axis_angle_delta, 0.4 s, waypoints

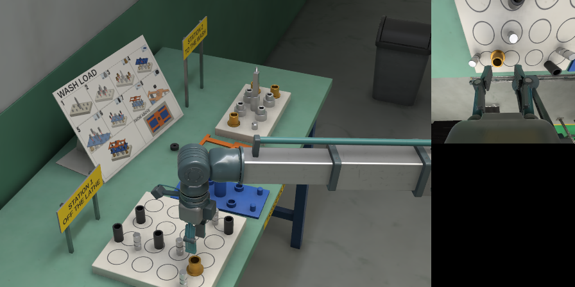R 806 275 89, 0 -1 -100, -8 -100 1, 44. Base. Camera 464 1264 1138, 23 -77 -59, -96 -28 0

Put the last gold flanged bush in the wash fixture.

position: -0.1 1.4 -6.0; rotation: 0.96 0.26 -0.07 0.6
base: 0.0 0.0 0.0
